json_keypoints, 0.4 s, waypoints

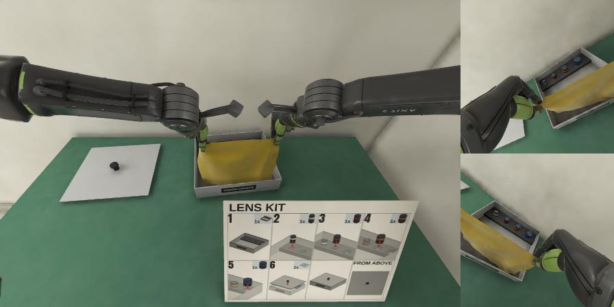R 505 -151 244, 0 6 -100, 100 9 0, 0, tips 11 42 125, 19 51 126, 6 45 63, -10 43 56, -22 42 51. L 489 63 245, 0 -5 -100, -99 -10 0, 0, tips 12 -39 125, 18 -53 126, 7 -45 63, -10 -43 56, -22 -42 51. Base. Camera 103 -3 621, 68 -2 -73, -3 -100 0
{"right": {"points": [505.4, -157.5, 363.6, 495.4, -151.8, 243.7, 515.3, -150.0, 243.8], "thumb": [11.0, 42.4, 125.0], "index": [19.1, 50.9, 125.7], "middle": [6.4, 45.2, 62.6], "ring": [-10.1, 42.7, 55.8], "little": [-21.8, 41.8, 51.0]}, "left": {"points": [488.7, 69.1, 365.1, 478.8, 62.2, 245.3, 498.7, 64.2, 245.3], "thumb": [12.3, -39.4, 125.2], "index": [17.8, -52.8, 126.1], "middle": [6.7, -44.9, 62.6], "ring": [-10.0, -43.2, 55.7], "little": [-21.7, -41.8, 50.8]}, "base": [0.0, 0.0, 0.000]}

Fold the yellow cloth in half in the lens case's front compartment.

{"right": {"points": [535.4, -154.6, 344.2, 525.5, -148.9, 224.3, 545.4, -147.1, 224.4], "thumb": [16.4, 57.5, 120.1], "index": [19.5, 36.8, 120.1], "middle": [6.4, 44.5, 63.2], "ring": [-10.2, 43.0, 55.4], "little": [-21.4, 41.8, 51.0]}, "left": {"points": [518.4, 72.9, 345.3, 508.6, 65.9, 225.5, 528.5, 67.9, 225.4], "thumb": [16.5, -53.8, 120.9], "index": [19.0, -39.1, 121.6], "middle": [6.7, -44.9, 62.5], "ring": [-10.2, -43.5, 55.5], "little": [-21.3, -41.8, 50.8]}, "base": [-0.1, 0.1, 0.000]}
